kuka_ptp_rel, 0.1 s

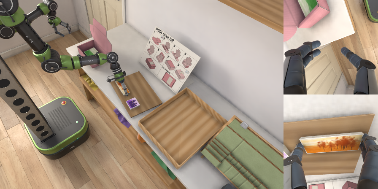R joints 18 5 79 -40 -74 -87, 481 -423 26, 12 -3 -99, 18 98 0, 126, tips 0 -76 145, 12 78 144, -12 77 145. L joints 7 -13 115 -5 -112 -43, 408 221 125, 38 -31 -87, -74 46 -49, 49, tips 0 34 145, 12 -33 147, -12 -33 147. Torso joints 731. Base. Camera 9 -1153 1089, 40 45 -80, 77 -63 4

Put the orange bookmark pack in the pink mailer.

R: PTP_REL {A1 -0.09, A2 -0.39, A3 2.01, A4 0.25, A5 -1.29, A6 -1.00}
R: GRIP(121.0)
